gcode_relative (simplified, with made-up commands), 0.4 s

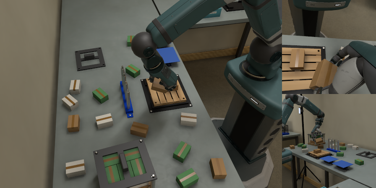R 472 -77 128, 1 -45 -89, -66 67 -35, 36, tips 15 12 124, 15 83 125, 6 44 63. Base. Camera 826 483 769, -30 -62 -72, -90 44 -1

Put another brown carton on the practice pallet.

G91 G1 X-60.5 Y-6.5 Z-28.6 A12.5 B5.5 C16.9 S21.7
M100 (thumb) -1.4 0.0 -0.1
M100 (middle) 0.0 0.9 -1.0
